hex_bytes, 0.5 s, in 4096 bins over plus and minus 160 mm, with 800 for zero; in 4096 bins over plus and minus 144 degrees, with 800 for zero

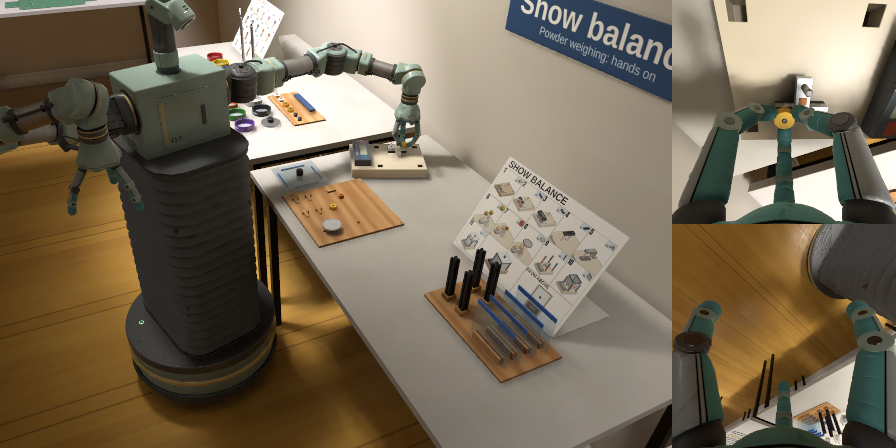R -503 724 1120, 0 100 0, 77 0 64, 142, tips 0 -82 147, 71 41 147, -71 41 147. L 266 960 1885, -4 100 -7, -83 -8 -55, 20, tips 0 18 147, 16 -8 146, -16 -8 146. Base. Camera 1029, 1 58 82, 100 -2 0

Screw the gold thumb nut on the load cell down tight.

8008008008008008000008008008008008008008008008008038038017FF800803CC480087682787A7B38247817E081C800800800
